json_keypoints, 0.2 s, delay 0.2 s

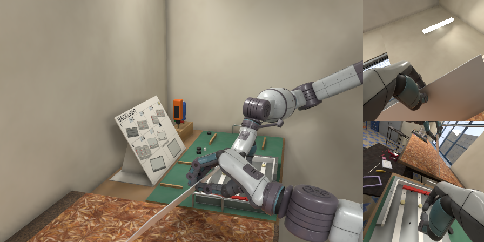R 577 64 68, 1 0 -100, 39 92 0, 0, tips 24 43 133, 27 71 136, 9 55 79. L 622 520 251, 84 -22 -50, -48 12 -87, 0, tips 21 -46 152, 30 -62 153, 5 -63 153. Base. Camera 444 1195 599, 30 -91 -28, -95 -31 -1
{"right": {"points": [576.1, 64.0, 187.8, 573.2, 54.8, 67.7, 580.9, 73.3, 67.8], "thumb": [24.0, 43.1, 133.4], "index": [27.0, 70.8, 135.7], "middle": [8.8, 55.3, 79.5]}, "left": {"points": [521.6, 546.5, 311.2, 617.4, 521.3, 242.6, 627.0, 518.8, 260.0], "thumb": [21.4, -45.7, 151.6], "index": [29.7, -61.9, 153.0], "middle": [5.1, -63.0, 152.5]}, "base": [0.0, 0.0, 0.000]}

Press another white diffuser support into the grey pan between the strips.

{"right": {"points": [556.6, 49.9, 167.4, 552.5, 40.6, 47.4, 560.2, 59.1, 47.4], "thumb": [24.7, 48.5, 131.2], "index": [27.8, 65.3, 132.9], "middle": [8.8, 54.8, 79.7]}, "left": {"points": [521.7, 546.3, 311.5, 617.6, 521.3, 243.2, 627.3, 518.8, 260.5], "thumb": [24.6, -69.8, 142.5], "index": [28.9, -40.6, 142.1], "middle": [6.4, -54.4, 147.3]}, "base": [0.0, 0.1, 0.000]}
